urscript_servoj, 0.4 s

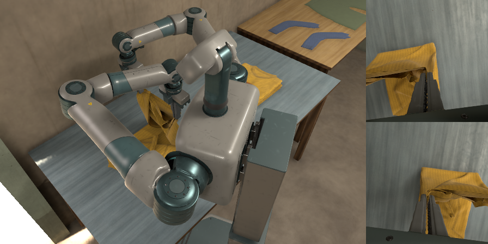R joints 92 57 -90 115 -86 98 -9, 516 -334 274, -11 -8 -99, -92 39 7, 5. L joints 98 -18 -93 111 89 -78 18, 288 -242 275, 3 -13 -99, -92 38 -8, 3. Torso joints 804. Base. Camera -105 562 1185, 28 -62 -73, -92 -38 -3
servoj([1.5977, 0.9888, -1.5656, 2.0019, -1.5005, 1.7104, -0.1590]) # right
rq_move(245) # right
servoj([1.7174, -0.3204, -1.6172, 1.9439, 1.5576, -1.3540, 0.3082]) # left
rq_move(250) # left
set_torso([0.804])
set_base([0.000, 0.000, 0.0000])

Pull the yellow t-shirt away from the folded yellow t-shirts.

servoj([1.5579, 0.8316, -1.6247, 1.9372, -1.5552, 1.7585, -0.0608]) # right
rq_move(246) # right
servoj([1.6189, -0.1667, -1.6813, 2.0812, 1.4111, -1.2416, 0.3192]) # left
rq_move(248) # left
set_base([0.000, 0.000, -0.0001])
